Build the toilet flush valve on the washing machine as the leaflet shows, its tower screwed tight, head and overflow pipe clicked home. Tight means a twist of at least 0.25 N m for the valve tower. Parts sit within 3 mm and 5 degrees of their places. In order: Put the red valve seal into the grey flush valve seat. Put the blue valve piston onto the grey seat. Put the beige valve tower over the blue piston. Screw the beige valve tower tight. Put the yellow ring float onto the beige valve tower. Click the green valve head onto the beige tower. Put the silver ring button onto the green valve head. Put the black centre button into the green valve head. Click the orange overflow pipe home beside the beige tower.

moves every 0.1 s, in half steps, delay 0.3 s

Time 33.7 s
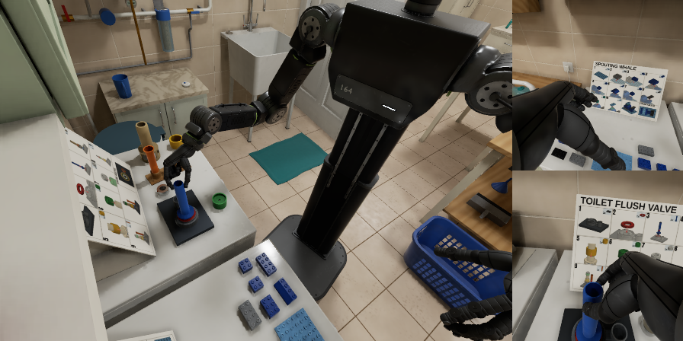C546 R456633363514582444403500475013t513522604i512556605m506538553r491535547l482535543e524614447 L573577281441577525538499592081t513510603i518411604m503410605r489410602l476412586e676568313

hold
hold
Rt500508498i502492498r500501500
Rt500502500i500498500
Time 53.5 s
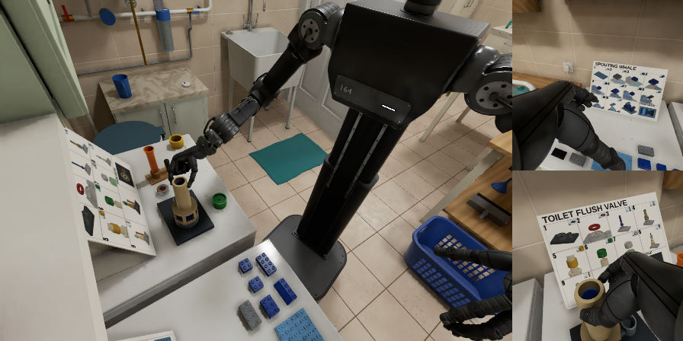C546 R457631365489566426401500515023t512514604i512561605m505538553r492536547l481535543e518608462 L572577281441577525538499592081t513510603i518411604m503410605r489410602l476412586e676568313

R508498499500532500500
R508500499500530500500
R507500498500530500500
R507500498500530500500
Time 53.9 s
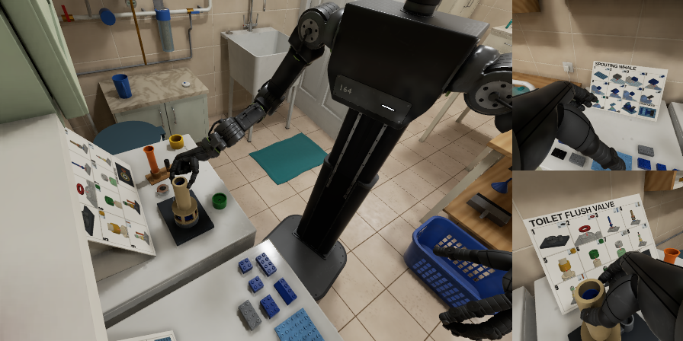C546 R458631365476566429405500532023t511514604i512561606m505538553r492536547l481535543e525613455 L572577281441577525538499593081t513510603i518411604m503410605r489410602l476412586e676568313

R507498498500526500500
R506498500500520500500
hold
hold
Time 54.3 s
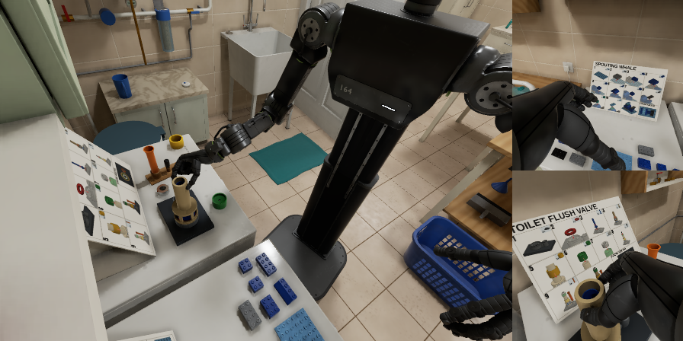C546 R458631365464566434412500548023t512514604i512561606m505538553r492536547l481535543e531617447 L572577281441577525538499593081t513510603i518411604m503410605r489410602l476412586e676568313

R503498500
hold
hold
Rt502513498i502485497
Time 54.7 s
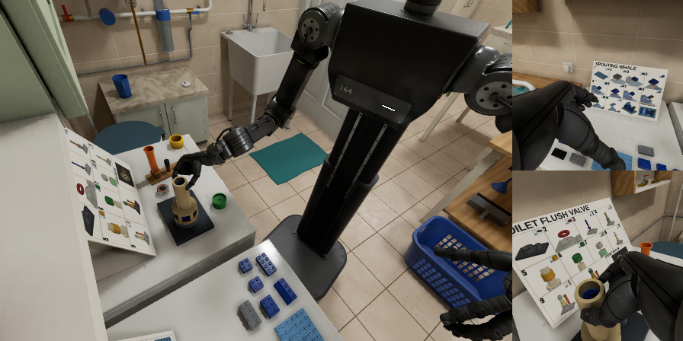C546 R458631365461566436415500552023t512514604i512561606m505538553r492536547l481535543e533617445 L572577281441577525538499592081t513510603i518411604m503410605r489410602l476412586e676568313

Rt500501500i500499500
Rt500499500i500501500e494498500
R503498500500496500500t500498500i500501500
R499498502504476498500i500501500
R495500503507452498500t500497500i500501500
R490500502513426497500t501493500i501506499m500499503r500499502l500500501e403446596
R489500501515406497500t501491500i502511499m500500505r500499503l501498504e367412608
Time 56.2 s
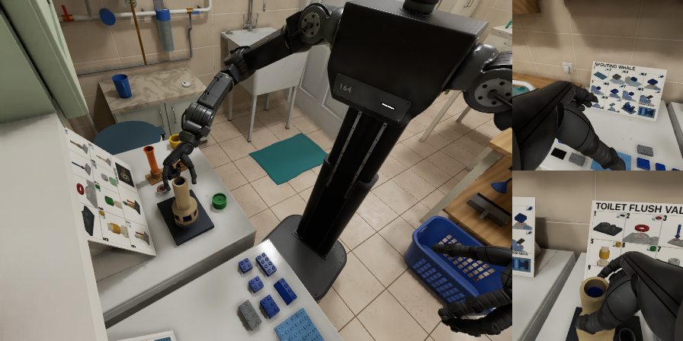C546 R458631364529577444412500453039t513504604i513575605m505538557r492534554l482534548e491584468 L572577282441577524538500593081t513510603i518411604m503410605r489410602l476412586e676568313

R506494487505400512500m500502505
R509496486504404511500m500502505
R509496486502418510500
R511496491502446507500
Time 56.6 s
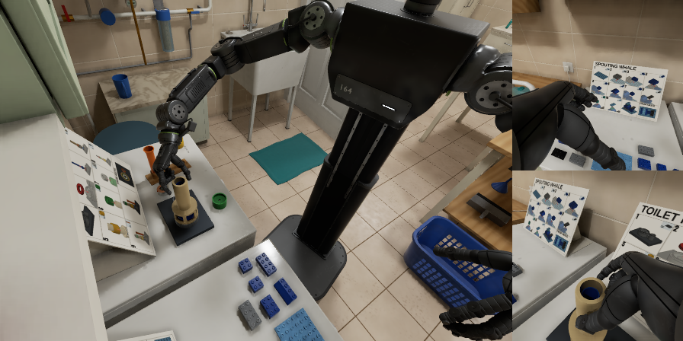C546 R456631363548584474452500412038t513504604i513574605m505535563r492534555l482533550e483579455 L572577281441577525538500593081t513510603i518411604m503410605r489410602l476412586e676568313

Rm499502502
Rm499502501
hold
Rm500501501
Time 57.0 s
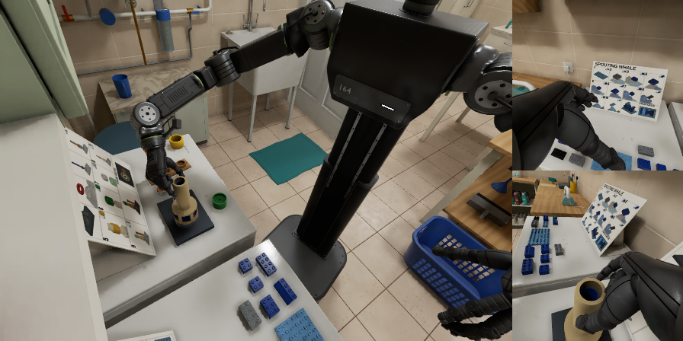C546 R456631362550586497495500400038t513504604i513574605m506536565r492534555l482533550e481580442 L572577280441577525538499593081t513510603i518411604m503410605r489410602l476412586e677568313

Rt500502500i500497500m500500499
R507504501t500507500i500491500m500499498
Rt500511500i500487500
R506504502t500511500i500487500
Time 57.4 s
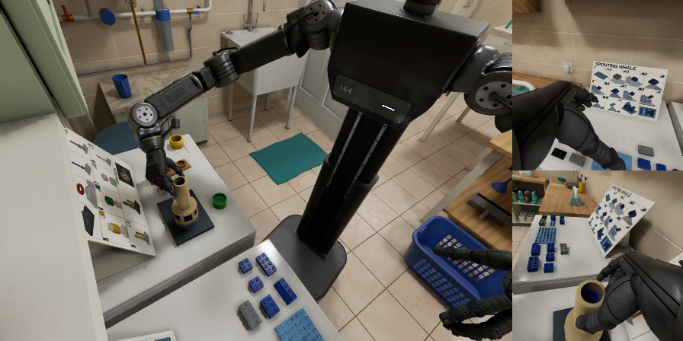C546 R457631362550587498497500400039t513504604i513574605m505538565r492534555l482533550e481580441 L572577281441577525538499593081t513510603i518411604m503410605r489410602l476412586e677568313

Rt500501500i500499500m500499500
Rt501508499i501496499m500500498r500500499l500500499
Rt501517497i501488497m501500497r500500497l500500498
Rt502523496i502482495
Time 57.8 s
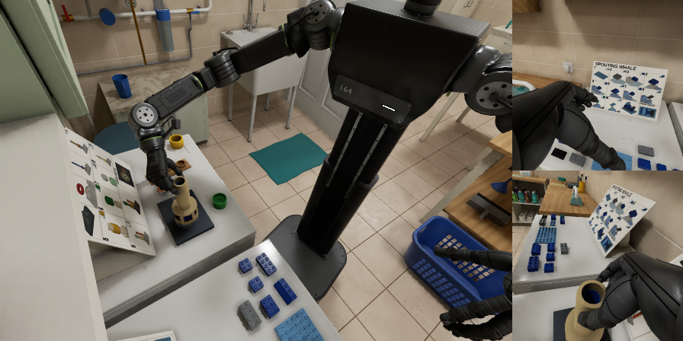C546 R457631362550587499497500400026t512510605i513561605m505537562r492534555l482533550e481580441 L572577281441577525538499592081t513510603i518411604m503410605r489410602l476412586e677568313

R503502500500502500500m500500497l501500498
R502500501500520497500t502526494i502479494r500500498l501500498
R500500506498542493500m500500497r500500498
R501502508496566489500r500500498l500500498
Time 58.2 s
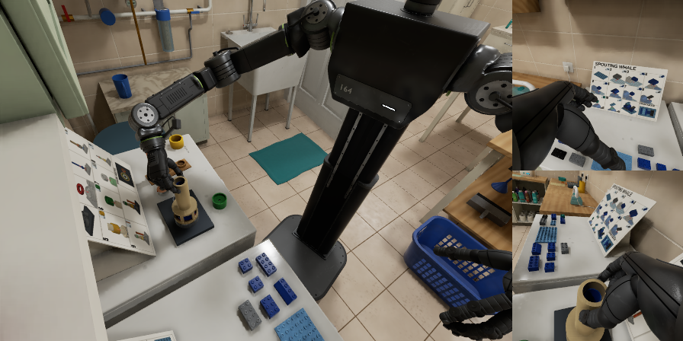C546 R457631362550587499497500400024t512512604i513560605m506537559r492534553l482533548e481580441 L572577281441577525538500592081t513510603i518411604m503410605r489410602l476412586e676568313

R501502511494580485500m500500498r500500498l500500498
R501502511493572486500m500500498r500500498
R501502508494554492500
R502502507495540493500m500500498r500501498l500501499
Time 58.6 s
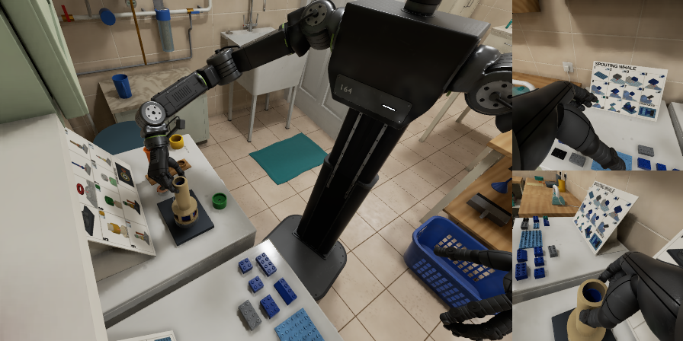C546 R457631363551585487475500403024t512512604i512560605m505537556r492534551l483533546e482581449 L572577281441577525538499592081t513510603i518411604m503410605r489410602l476412586e676568313

R503502505497534495500i504477493m500501498e500482528
R502502507497532495500
R502502507495532496500
R505504507494544495500r499501499l500501499e514500527
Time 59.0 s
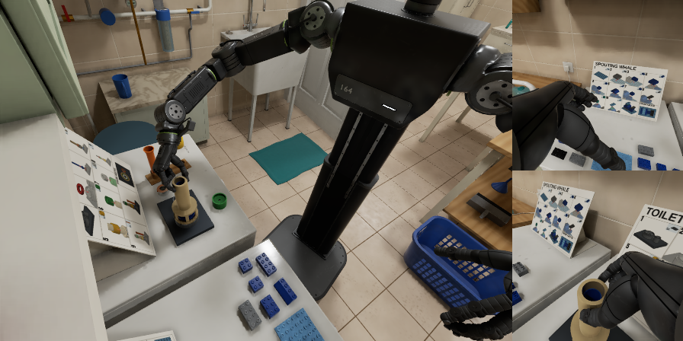C546 R457631363547581466441500419023t512513604i512561605m505537554r492534549l482533544e485579460 L573577281441577525538499592081t513510603i518411604m503410605r489410602l476412586e677568313

R509504508491558492500e535530532
R513502506485570493500e566576530
R513502506484580494500t503523495i500477493r500501500e605622518
R512502507481592497500e641652491
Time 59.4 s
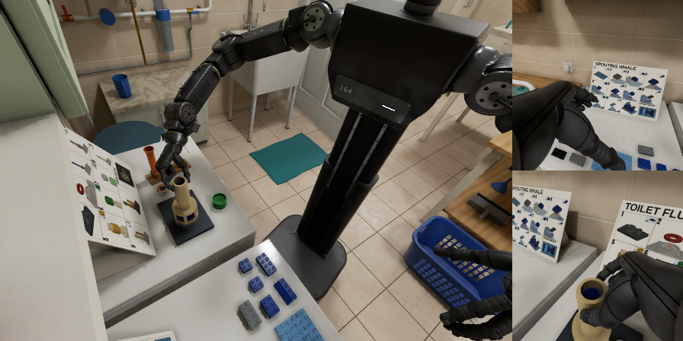C546 R457631364539578452422501438023t512514604i515561605m505538553r492535547l482534543e487577467 L572577281441577525538499592081t513510603i518411604m503410605r489410602l476412586e676568313

R512504510480598499500t506521496
R512504510483592501500
R504498498502494501500e487490503
Re429442529
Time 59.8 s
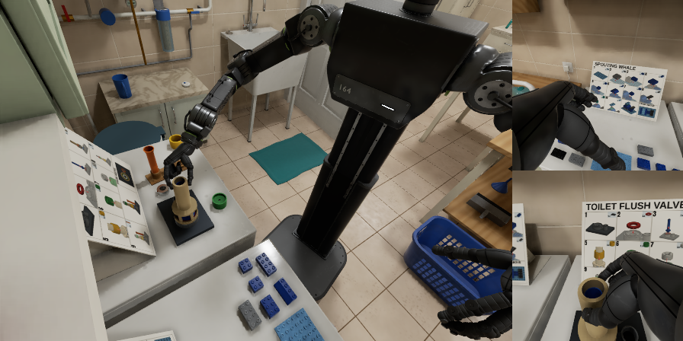C546 R457631364512571431402500482022t511515604i512563605m505538553r492536547l482535543e508600467 L572577281441577525538499592081t513510603i518411604m503410605r489410602l476412586e676568313

Rt504517496
Ri505472492
hold
R506496500t501521495
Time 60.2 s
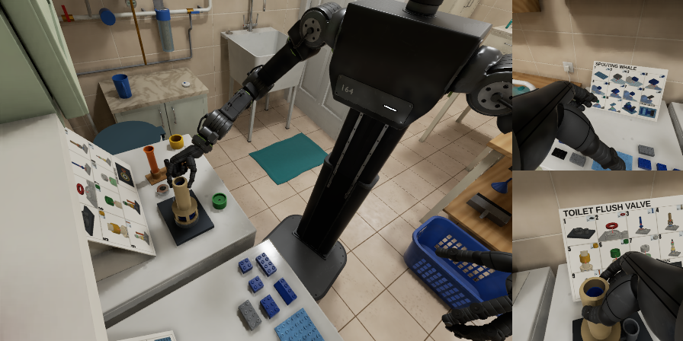C546 R458631363506570429401498490021t512517604i511565605m505538553r492536547l482535543e508600467 L573577281441577525538499592081t513510603i518411604m503410605r489410602l476412586e676568313

R506496500500504500500i503476493
R506496500500512500500
R507498501500520500500
R507498501500526500500
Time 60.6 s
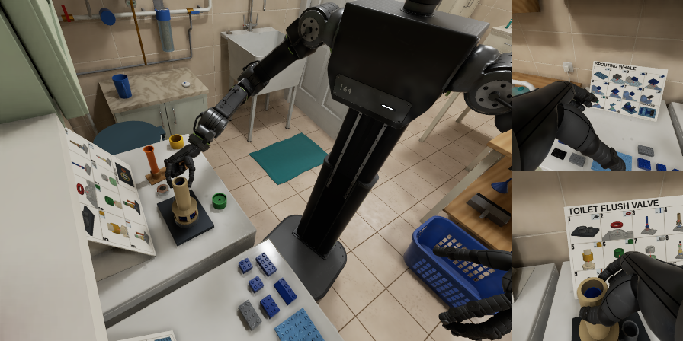C546 R457631364508571430401499487022t513515605i513563605m505538553r492536547l482535543e507599467 L572577281441577525538499592081t513510603i518411604m503410605r489410602l476412586e676568313

R509498502500530500500
R509496502500532500500
R509496502500532500500
R509496502499532502500
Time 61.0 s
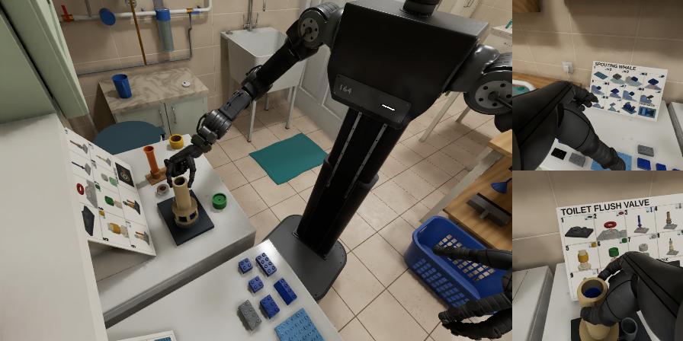C546 R458631364500571429400500500022t512516605i514563606m505538553r492536547l482535543e513605464 L572577281441577525538499593081t513510603i518411604m503410605r489410602l476412586e676568313

R509496502499530502500
R509496502500526503500
R509496502502516501500
hold
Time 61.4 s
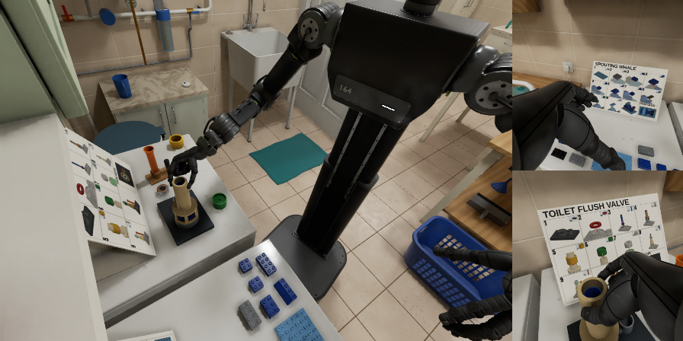C546 R458631364487571430402500519022t512516604i514563606m505538553r492536547l482535543e521611457 L572577281441577525538499593081t513510603i518411604m503410605r489410602l476412586e676568313

Rt504519495i501474492
R505496504
hold
R505496504500502500500t503516496i503478494
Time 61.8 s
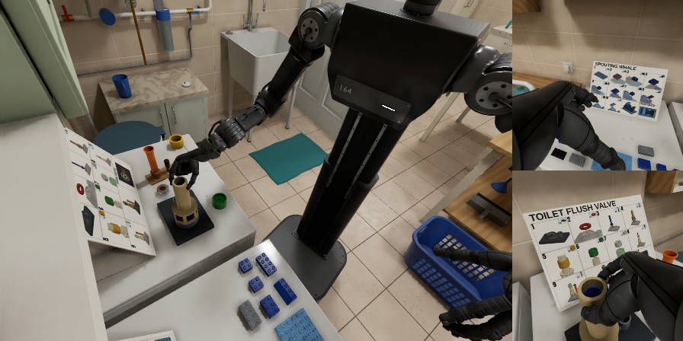C546 R458631364480571432404500528022t512517604i514564606m505538553r492536547l482535543e524613454 L572577281441577525538499592081t513510603i518411604m503410605r489410602l476412586e676568313

Rt501507499i501491499
R506496502t500499500i501500500
Ri500501500
R505496504500498500500t500498500i500501500
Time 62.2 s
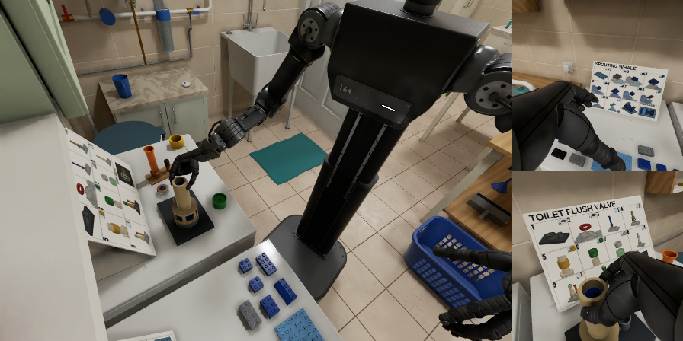C546 R458631364480571432404499528022t512516604i512564606m505538553r492536547l482535543e524613454 L572577281441577525538499593081t513510603i518411604m503410605r489410602l476412586e677568313

R499498504500480500500t500497500
R495502503500456497500t500495500i500502500
R492502501500426497500t501490500i501507499m500499504r500499504l500498502e395418582
R491500498500406497500t500491500i501508499m500500505r500499503l500498505
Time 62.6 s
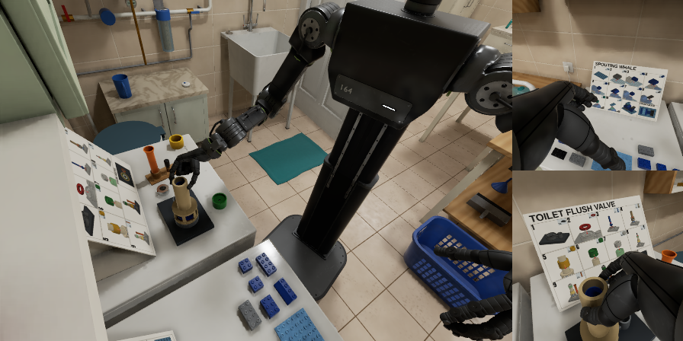C546 R459631364480571432404499527026t512515604i512569606m505538553r492536547l482535543e523612455 L573577281441577525538499592081t513510603i518411604m503410605r489410602l476412586e676568313

R492498501498406499500i501504500m500499508r500499505l500499503
R491498498498418499500t500498500i500500501m500499508r500499504l500500502
R490498499500448500500i500498500m500500506r500499504l501500501
R491498498m499502507
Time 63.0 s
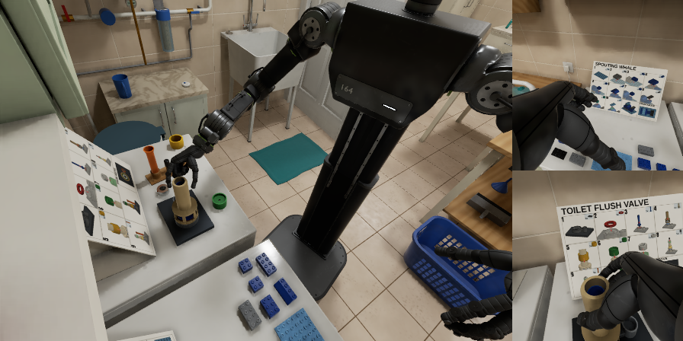C546 R459631363508571430401500488037t513506605i513575605m506537554r492535550l482533545e508601466 L573577281441577525538500592081t513510603i518411604m503410605r489410602l476412586e676568313

Rm499501506l500500501
Rm499501506r500500501l500500501
Rm500501507l500500501
Rt500501500i500498500m500501504l500500502
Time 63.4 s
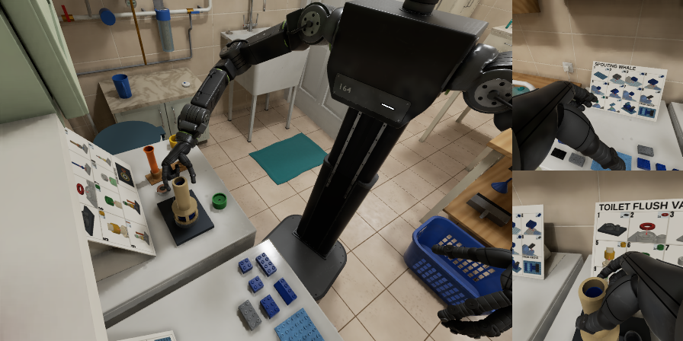C546 R457631364534571438412500453038t513504604i513574605m505537560r492534555l482533547e490580469 L572578280441577525538499593081t513510603i518411604m503410605r489410602l476412586e676568313

Rt500507500i500492500m500500501
R504504495t500511500i500487500m500500499
Rt500511500i500488500
Rt500510500i500495500
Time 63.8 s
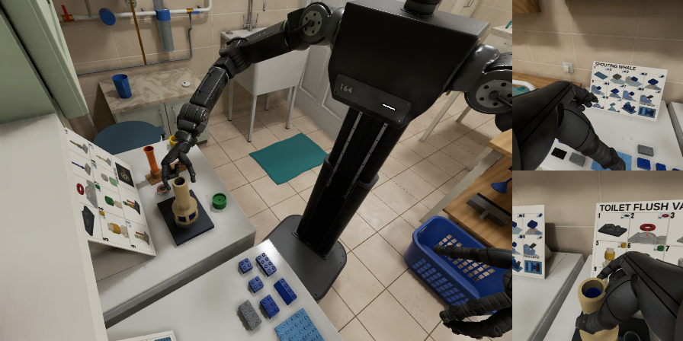C546 R458631364534571438412500452038t513504604i513574605m505536563r492534555l482533549e490580469 L572577281441577525538500592081t513510603i518411604m503410605r489410602l476412586e676568313

Rt500501500i500496500
Rt501510498i502487497m500500499r500500498l501500498
Rt502518495i503478494m500500497
Rt502520495i503476493r500500497
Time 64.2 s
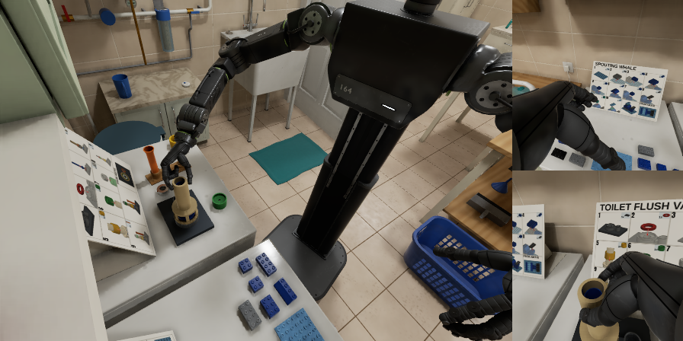C546 R457631364534571438412500452024t513514605i513564606m505536561r492534556l482533550e490580469 L572577281441577525538499593081t513510603i518411604m503410605r489410602l476412586e676568313

R508500499498514499500t502523494i503474492m500500497l500500498
R511500499497530497500i502475493r500500498
R513502500496552499500m501500497r500500498l500500498
R512502502496568499500r500500498l501501498e616626477
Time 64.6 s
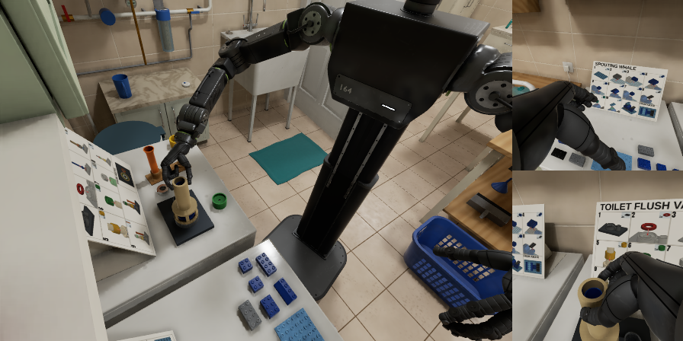C546 R457631364534571438412500452022t513515604i514563605m505537558r492534553l483533548e490580469 L572577281441577525538499593081t513510603i518411604m503410605r489410602l476412586e676568313

R510502503494578500500t504521495m500500498r500500498e634632453
R510502503494580500500t504520495m500500498r500500498l500501498e637620430
R510502503494568500500e616590427
R502498501500492500500e485488506
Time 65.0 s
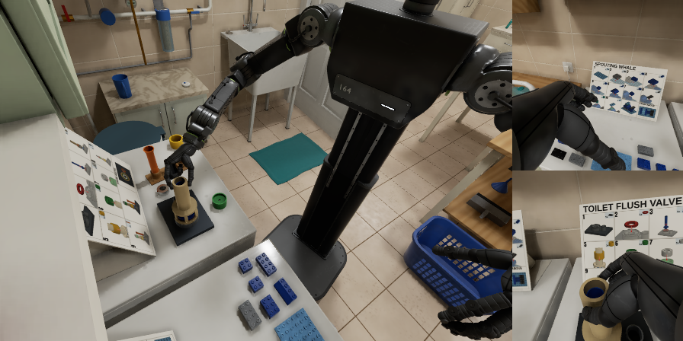C546 R458631363518569430403501476021t511517604i513564605m506537555r492533551l482533546e502595469 L572577281441577525538499592081t513510603i518411604m503410605r489410602l476412586e676568313

Rm500501499r500501499l500501499
hold
hold
Ri504473492r499501499
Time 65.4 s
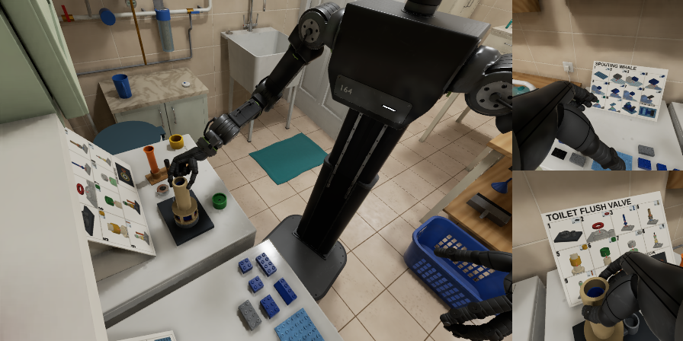C546 R458631363494568426400500508020t512518604i512565605m506537553r492533549l482534544e518609461 L573577280441577525538499592081t513510603i518411604m503410605r489410602l476412586e676568313

hold
R504498501500506500500
R504498501500514500500
R504498501500522500500
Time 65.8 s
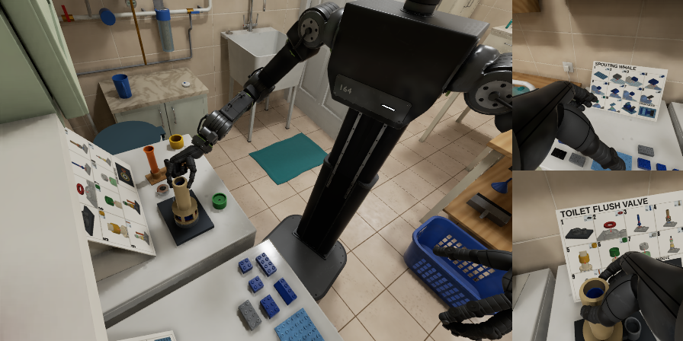C546 R458631363502568427400500497021t513517604i513564605m506538552r492535548l482535543e512604465 L572577281441577525538499593081t513510603i518411604m503410605r489410602l476412586e676568313

R507498501500528500500
R507498501500530500500
R507498501500532500500
R507498501500532500500
